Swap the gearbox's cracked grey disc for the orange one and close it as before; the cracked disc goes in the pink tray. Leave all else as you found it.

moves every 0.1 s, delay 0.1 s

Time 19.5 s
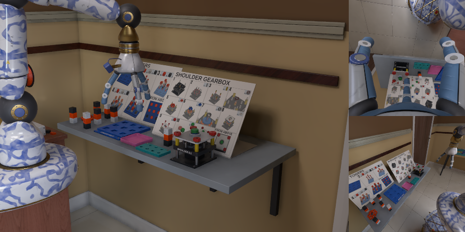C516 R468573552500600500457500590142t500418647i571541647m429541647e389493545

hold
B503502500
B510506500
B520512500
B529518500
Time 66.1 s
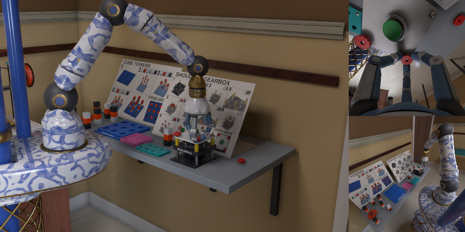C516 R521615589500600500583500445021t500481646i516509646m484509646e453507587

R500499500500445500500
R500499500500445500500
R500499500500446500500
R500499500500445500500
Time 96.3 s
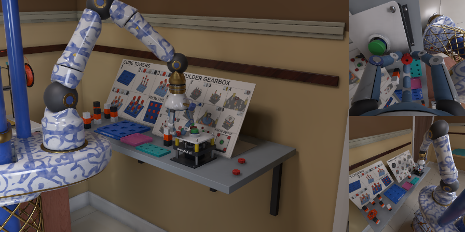C516 R504615604500600500400500492025t500480647i518510647m482510647e439503606

R500500500500477500500t500513493i484491491m516491491
R500500500499457500500
R500499500499447500500
R500499500500445500500t500511495i487490492m515493492
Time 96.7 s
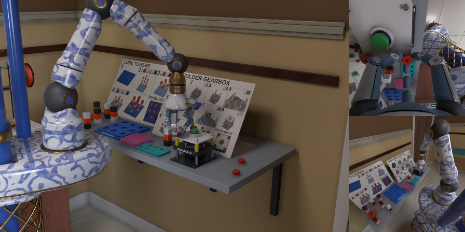C516 R504615604500600500413500451021t500482646i515511646m483508646e439503603

R500499500500445500500
R500499500500444500500
R500499500500445500500
R500499500500445500500
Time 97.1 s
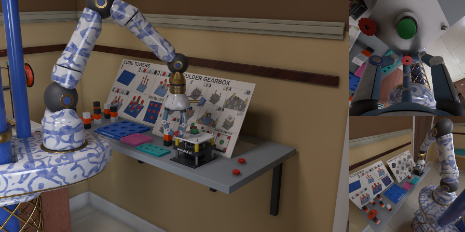C516 R504615604500600500476500403021t500482646i515510646m483509646e440502598

R500499500500445500500
R500499500500445500500
R500499500500445500500i488489492m515494492
R500499500500445500500
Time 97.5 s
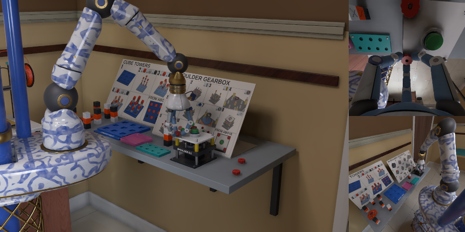C516 R504615604500600500554500416021t500482646i515510646m483509646e441501594

R500499500500445500500
R500499500500446500500
R500499500500445500500
R500499500500445500500
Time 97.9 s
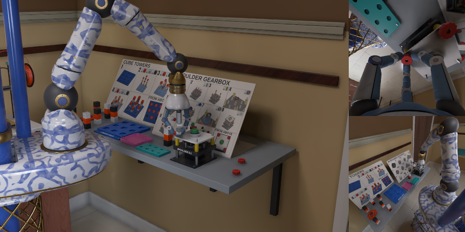C516 R504615604500600500598500482021t500482646i516510646m484509646e442501591

R500499500500445500500
R500499500500445500500
R500499500500445500500
R500499500499445500500
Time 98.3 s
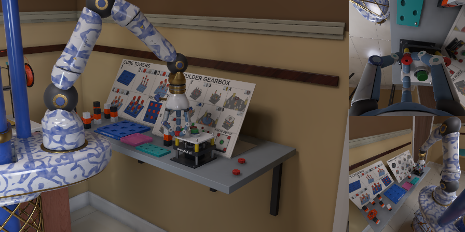C516 R504615604500600500580499560021t500482646i516510646m484509646e443501587

R500499500499445500500
R500499500500445500500
R500499500500446500500
R500499500500445500500
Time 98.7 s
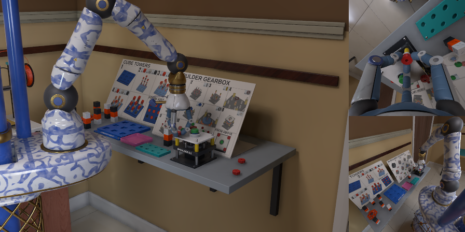C516 R504615604500600500511500599021t500482646i516510646m484509646e443501584

R500499500499445500500
R500499500499445500500
R500499500500445500500
R500499500500445500500
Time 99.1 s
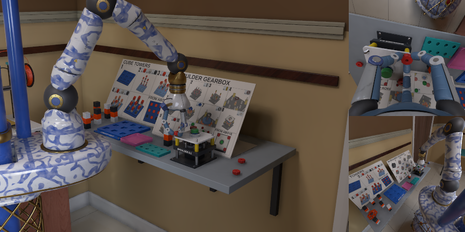C516 R504615604500600500435500576021t500482646i516509646m484509646e445502580

R500499500500445500500
R500499500500445500500
R500499500500445500500
R500499500500448500500t500509496i490492495m511495495e505504483
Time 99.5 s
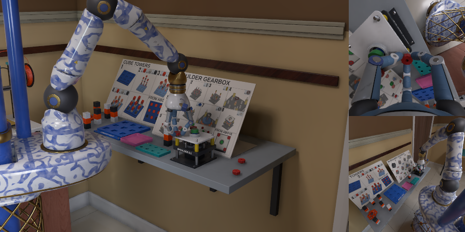C516 R504615604500600500400500504021t500482646i516509646m484509646e446502576

R500500500500463500500t500503499i496497499m504498499e506505481
R500499500500484500500t500499500i501500500m499500500
R500500500500515500500t500498500i501500500m499500500e501501498
R500500500500541500500i502501499m499501499
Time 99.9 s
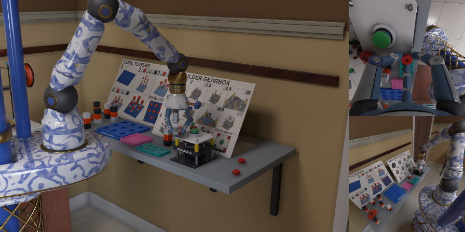C516 R504615604500600500406500465024t500480646i517510646m483510646e447504571

R500500500500553500500t500498499i502501499m498501499
R500500501500556500500t500495500i504503500m496502500
R500499500500556500500m495503501
R500499499500556500500t500496501i503502501
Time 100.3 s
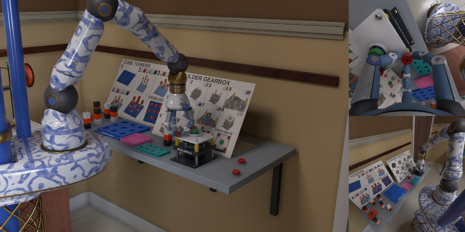C516 R504615605500600500408500540030t500477646i520512646m480511646e446502576

R500500500500556500500t500498501i502501501
R500500500500556500500
R500499500500556500500t500499500
R500499500500556500500
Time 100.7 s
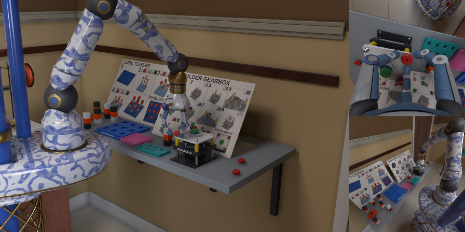C516 R504615604500600500468500595036t500474647i522513647m477513646e444502580

R500500500500556500500i501500500
R500500500500555500500
R500500500500556500500
R500500500500556499500
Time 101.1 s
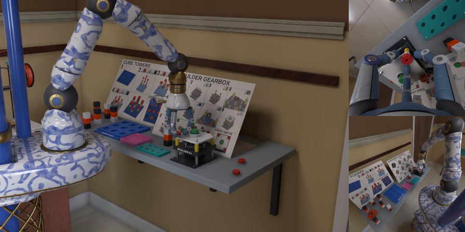C516 R504615604500600500548500588037t500473646i523513647m477513646e444501584

R500500500500556499500
R500499500501555500500
R500499500501555500500
R500500499500555500500
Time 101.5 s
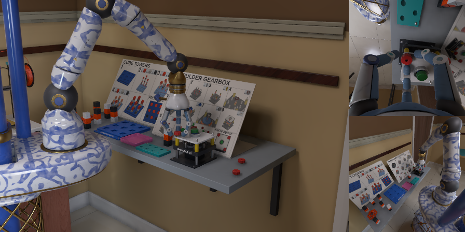C516 R504615604500600500597500524037t500473646i523513647m477513646e442501588

R499500500500556500500
R500500500500556500500
R500500499500556500500
R500500500501555500500
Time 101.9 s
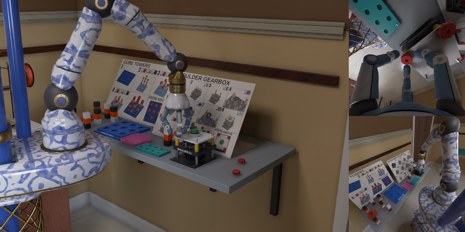C516 R504615604500600500583500444037t500473646i523513647m477513646e442501592

R500500500501556500500
R500500500500556500500
R500499500500555500500
R500499500500555500500
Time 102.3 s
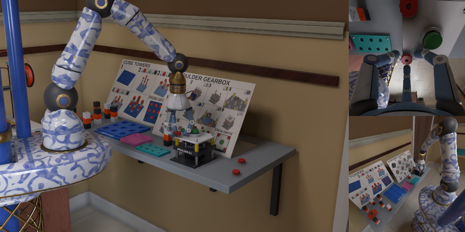C516 R504615604500600500515500401037t500473646i523513647m477513646e441501595

R500500500500555500500
R500500500500556500500t500503500i497499500m502499500
R499500500500556500500t500502499i496498499m503498499
R499500500500555500500t500506498i491495497m508495497
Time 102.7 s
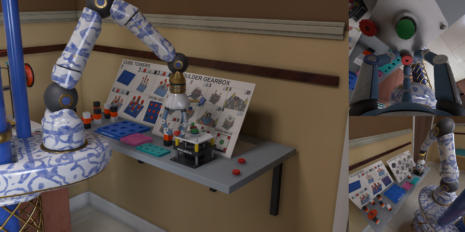C516 R504615604500600500437500422035t500474646i522513647m478513646e440502599

R500500500500555500500t500504500i497498500m503498500
R500500500500552500500i497498501m502499501
R500500500500533500500t500502502i501501502m497502502e499503513
Rt500503501i502501501
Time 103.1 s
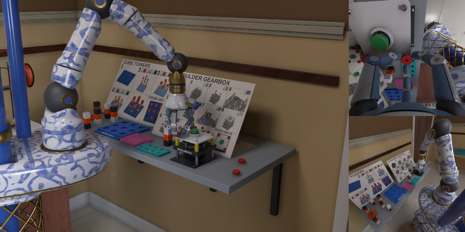C516 R504615604500600500401500488026t500479646i518510647m482511646e439503604

Rt500501499i498499499m501499499
R500500500500500500500t500506497i491495496m509495496
Rt500510495i484491493m515491493
R500499500500496500500t500509496i487493494m512493495
